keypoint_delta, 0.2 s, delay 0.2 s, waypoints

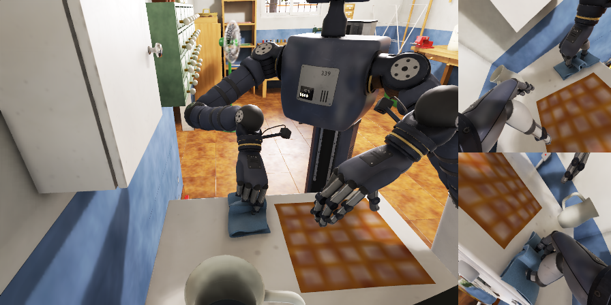R 47 449 538, -17 98 -3, 19 1 -98, 21, tips 14 21 124, 15 71 125, 6 44 70, -10 41 62, -22 40 56. L 210 335 383, -5 100 -1, 98 5 17, 96, tips 15 12 123, 21 -106 124, 4 -106 125, -13 -107 122, -28 -104 102. Camera 1321, -1 48 88, 100 2 0

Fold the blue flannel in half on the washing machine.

R498506505499502507505498477t501486502i500514502m500500502r500500501l501500502 L500500500
